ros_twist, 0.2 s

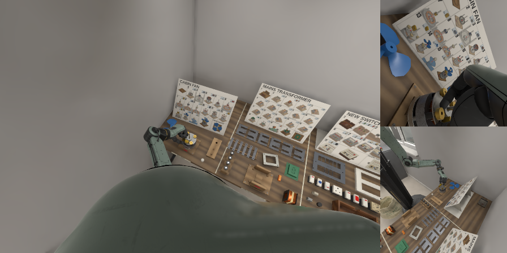R 568 -122 104, -26 -38 -89, 64 -75 13, 14, tips 13 32 148, 21 76 149, 8 54 76, -14 52 67. Base. Head -17 57. Camera 97 -21 1001, 52 -16 -84, -30 -95 0

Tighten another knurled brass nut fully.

twist: {linear: {x: 0.000, y: 0.000, z: -0.002}, angular: {x: 0.01, y: -0.02, z: 1.13}}
gripper: {position: 0.014}
thumb: {thumb_x: 0.007, thumb_y: 0.000, thumb_z: 0.000}
index: {index_x: 0.004, index_y: 0.004, index_z: 0.005}
middle: {middle_x: 0.000, middle_y: 0.004, middle_z: 0.009}
ring: {ring_x: 0.000, ring_y: -0.005, ring_z: 0.012}
cmd_vel: {linear: {x: 0.000, y: 0.000}, angular: {z: 0.00}}
head: {pan: 0.00, tilt: 0.00}
